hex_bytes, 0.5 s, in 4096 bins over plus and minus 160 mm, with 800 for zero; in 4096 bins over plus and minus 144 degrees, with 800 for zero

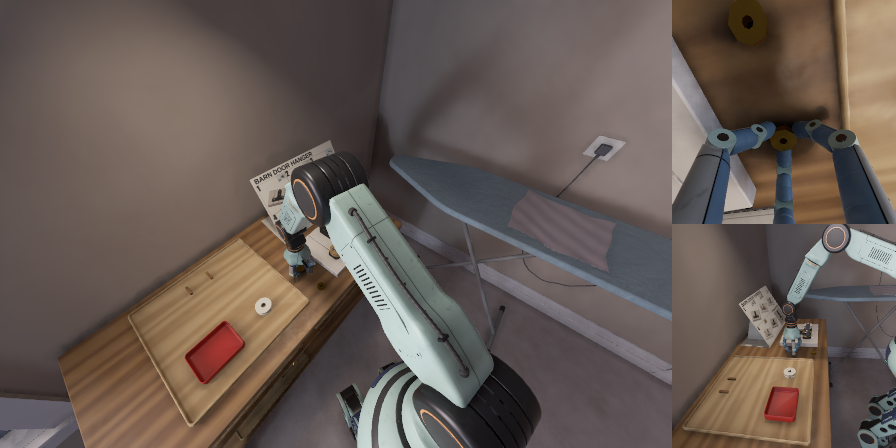R -138 776 446, 0 100 0, -100 0 -9, 23, tips 0 -20 146, 17 10 146, -17 10 146. Base. Camera 790, 0 75 66, 100 0 0

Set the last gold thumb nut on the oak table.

8008007FE800800800C9680073A8428DD88585B72587784E800800800
